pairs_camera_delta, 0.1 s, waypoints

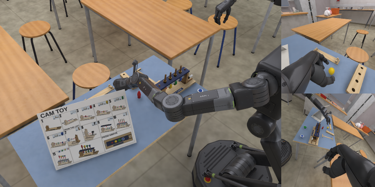R 513 -455 1593, 4 76 65, -94 25 -24, 24, tips 15 27 124, 24 66 126, 6 66 126, -10 40 66, -22 40 60. L -114 -49 1500, -2 16 99, 100 -6 3, 29, tips 15 -16 125, 15 -77 126, 6 -43 74, -10 -40 66, -21 -39 59. Base. Camera 1878, 0 -70 -72

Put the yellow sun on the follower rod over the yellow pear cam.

R: position x=+1 y=+0 z=+0 rotation rx=+0.0 ry=-0.4 rz=-0.1 grip=+1 thumb thumb_x=+0 thumb_y=+0 thumb_z=+0 index index_x=-1 index_y=+0 index_z=+0 middle middle_x=-1 middle_y=+0 middle_z=+0 ring ring_x=+0 ring_y=+0 ring_z=+0 little little_x=+0 little_y=+0 little_z=+0 | L: position x=-22 y=+12 z=+34 rotation rx=+2.8 ry=-5.5 rz=-3.9 grip=-1 thumb thumb_x=+0 thumb_y=+0 thumb_z=+0 index index_x=+0 index_y=+0 index_z=+0 middle middle_x=+0 middle_y=+0 middle_z=-1 ring ring_x=+0 ring_y=+1 ring_z=-1 little little_x=+0 little_y=+0 little_z=+0 | base forward=+0 left=+0 turn_left=+0.0
